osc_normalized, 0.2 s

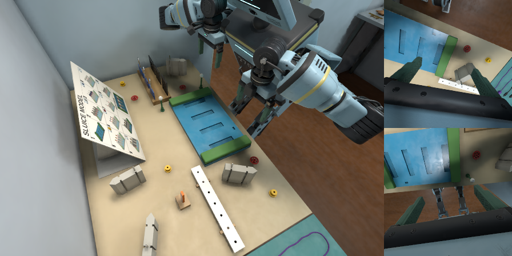R 362 -45 262, 0 0 -100, 0 -100 0, 110. L 399 260 248, 0 0 -100, 0 100 0, 110. Base. Camera 843 552 757, -34 -51 -79, -84 54 1

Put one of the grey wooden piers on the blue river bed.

[0.000, 0.000, 0.000, 0.000, 0.000, 0.000, -1.00, 0.000, 0.000, 0.000, 0.000, 0.000, 0.000, -1.00, 0.177, 0.195, -0.030]
